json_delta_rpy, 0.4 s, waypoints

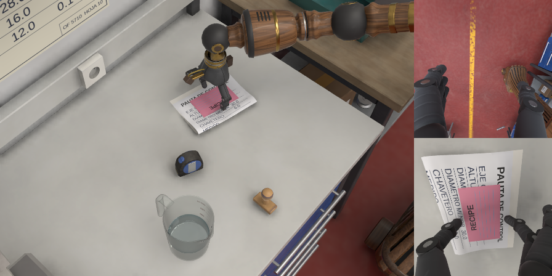R 416 -784 29, 1 1 -100, -24 -97 -1, 79, tips 0 -49 144, 23 101 129, 0 48 146, -23 101 130. L 509 688 473, 0 0 -100, 0 -100 0, 126, tips 0 76 145, 23 -74 147, 0 -74 147, -23 -74 147. Camera 1192 -163 1310, -42 -35 -84, -66 75 2

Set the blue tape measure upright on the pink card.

{"right": {"position": {"x": -0.4, "y": -0.4, "z": 35.6}, "thumb": {"thumb_x": 0.0, "thumb_y": -0.4, "thumb_z": 1.1}, "index": {"index_x": 0.0, "index_y": 1.6, "index_z": -0.4}, "middle": {"middle_x": 0.0, "middle_y": 0.3, "middle_z": 0.4}, "ring": {"ring_x": 0.0, "ring_y": 0.2, "ring_z": 0.0}}}
